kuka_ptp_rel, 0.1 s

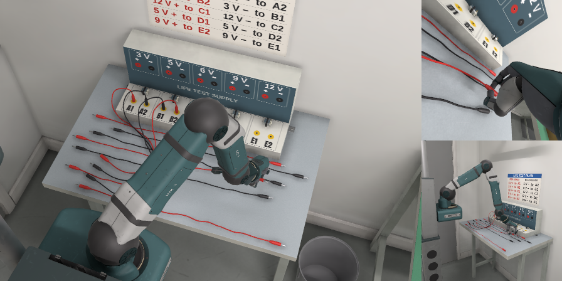R joints 27 49 119 -28 -17, 518 -226 40, -2 -19 -98, 97 -23 3, 0, tips 18 37 105, 18 57 108, 7 45 62. Torso joints 706. Base. Camera -316 -374 1517, 52 20 -83, 36 -93 0

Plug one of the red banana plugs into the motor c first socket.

PTP_REL {A1 -1.27, A2 -1.36, A3 2.33, A4 -2.88, A5 4.28}
GRIP(0.4)
SET_index({index_x -0.1, index_y -1.2, index_z -0.8})
